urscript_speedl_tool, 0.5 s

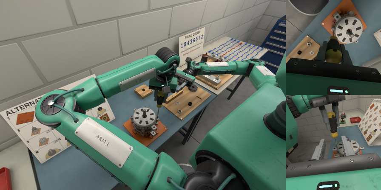R 166 462 514, -67 5 -74, -74 0 67, 42. L 86 456 426, -1 100 1, -98 -1 21, 31. Base. Camera 700, 1 71 70, 100 -1 0

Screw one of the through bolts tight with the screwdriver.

speedl(in_tool([0.000, 0.000, 0.000, 0.00, 0.00, 0.00]), a=5) # right
rq_move(157) # right
speedl(in_tool([-0.002, 0.001, -0.002, -0.02, 0.04, -2.07]), a=5) # left
rq_move(254) # left
set_base([0.000, 0.000, 0.000])
